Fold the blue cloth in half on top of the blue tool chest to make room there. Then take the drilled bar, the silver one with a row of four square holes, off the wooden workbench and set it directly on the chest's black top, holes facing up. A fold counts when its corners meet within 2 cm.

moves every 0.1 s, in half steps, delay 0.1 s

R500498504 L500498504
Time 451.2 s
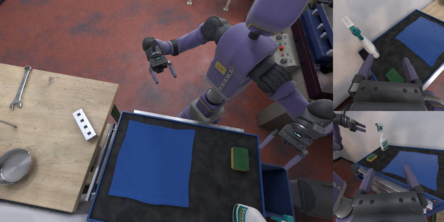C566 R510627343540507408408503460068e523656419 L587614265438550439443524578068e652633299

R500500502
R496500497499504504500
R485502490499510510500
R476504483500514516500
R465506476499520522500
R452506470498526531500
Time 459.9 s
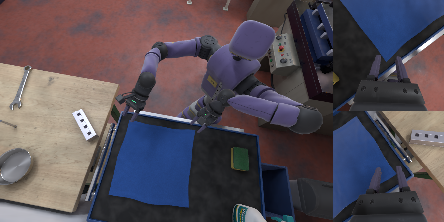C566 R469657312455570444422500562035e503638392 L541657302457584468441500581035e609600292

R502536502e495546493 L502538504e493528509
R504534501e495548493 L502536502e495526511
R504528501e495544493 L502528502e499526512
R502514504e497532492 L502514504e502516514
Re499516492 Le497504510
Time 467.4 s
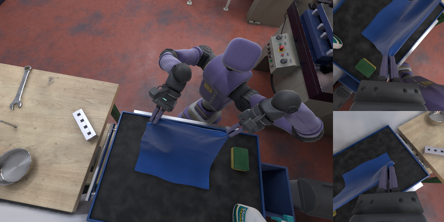C566 R497626297453559435419500559004e513629374 L563626288449583477459500591004e632621291

hold
hold
hold
hold
hold
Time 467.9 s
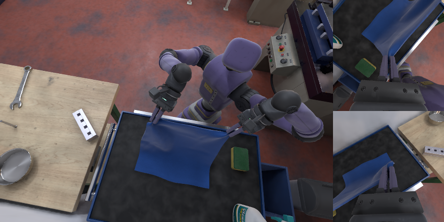C566 R497626297453559435419500559004e513629374 L563626288449583477459500591004e631621291

L500498504
hold
hold
hold
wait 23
R500512504 L500510500
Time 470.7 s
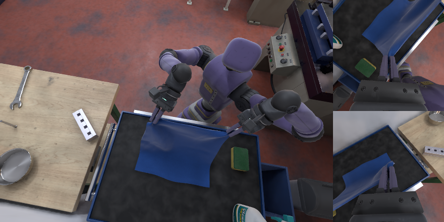C566 R497626297453559435419500559004e513629374 L563626288449583477459500591004e631621291

R498526502 L498526496
R494546501 L495546491500498500500
R492562501500498500500 L494562487
R492570497500496500500 L494570483500498500500
R493570491500496500500 L493572479500496500500
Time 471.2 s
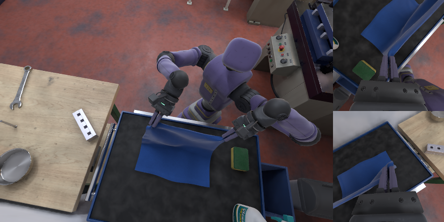C566 R496635297453559435419500558004e509635376 L562636285449583476458500591004e633627288

R492564481500496500500 L492562471500496500500
R490552469500496500500 L492550465500496500500
R489540459500494500500 L491538459498494500500
R488532453498492500500 L491530457498492502500
R488530455498492500500 L493528459498492502500
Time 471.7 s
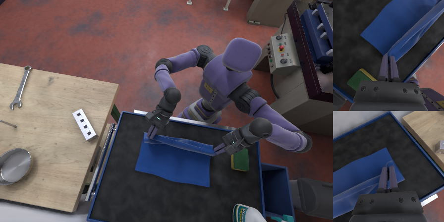C566 R493652289456560433416500555004e509644373 L559653275450583474454500589004e634637284

R491530461498494502500 L495530460498492500500
R494530465498494502500 L494532467498494500500
R494530468498494500500 L494534470498494500500
R493530475498496500500 L497532474498494500500
R493530479500496500500 L497528478500496500500
